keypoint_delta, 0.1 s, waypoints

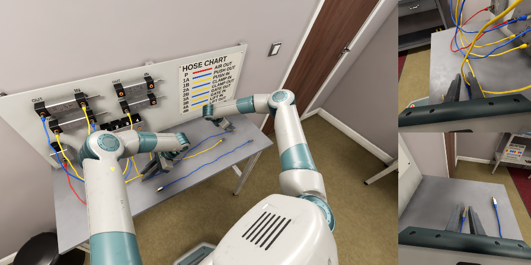R 256 817 773, 63 71 33, 46 0 -89, 23. L -211 817 421, -66 70 -27, -37 0 93, 23. Base. Camera 868, 5 75 65, 100 -6 0

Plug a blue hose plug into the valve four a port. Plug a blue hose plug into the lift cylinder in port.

R501501501503498498502499498 L497501503500501498501501499 B500500500
